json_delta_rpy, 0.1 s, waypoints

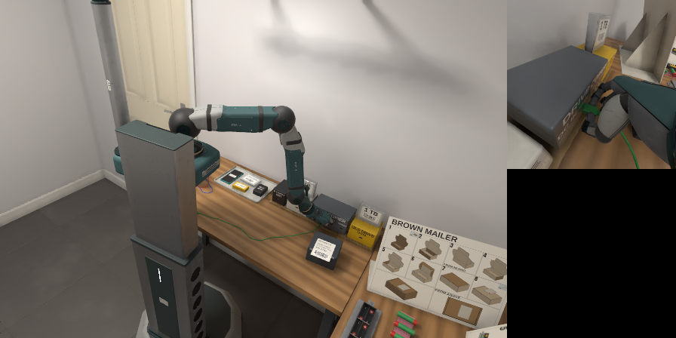R 388 -489 36, 47 2 -88, -5 -100 -5, 4, tips 15 34 106, 21 61 107, 6 45 63. Base. Camera -742 -651 1005, 76 36 -54, 46 -89 6

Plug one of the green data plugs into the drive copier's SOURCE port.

{"arm": {"position": {"x": 4.5, "y": 0.1, "z": 0.0}, "rotation": {"roll": -0.1, "pitch": 0.3, "yaw": 0.0}, "grip": 0.00, "thumb": {"thumb_x": 3.8, "thumb_y": 15.4, "thumb_z": -7.6}, "index": {"index_x": 0.0, "index_y": -14.4, "index_z": -8.6}, "middle": {"middle_x": 0.0, "middle_y": 0.2, "middle_z": -0.3}}, "base": {"forward": 0.2, "left": 0.0, "turn_left": 0.0}}
